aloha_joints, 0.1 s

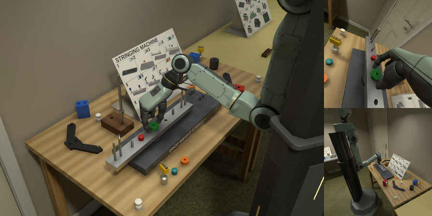R joints -39 -4 115 30 -88 -51, 316 336 106, 0 0 -100, -9 100 0, 20, tips 0 29 149, 39 83 151, 8 54 84, -14 51 74. Torso joints 704. Base. Camera -610 601 895, 77 -25 -59, -30 -95 1
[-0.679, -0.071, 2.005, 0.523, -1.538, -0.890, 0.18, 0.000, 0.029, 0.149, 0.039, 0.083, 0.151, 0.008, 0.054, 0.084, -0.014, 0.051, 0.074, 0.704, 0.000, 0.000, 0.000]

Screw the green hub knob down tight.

[-0.679, -0.070, 2.005, 0.523, -1.538, -0.890, 0.05, -0.002, 0.040, 0.149, 0.041, 0.073, 0.150, 0.008, 0.054, 0.083, -0.013, 0.051, 0.074, 0.704, 0.000, 0.000, 0.000]
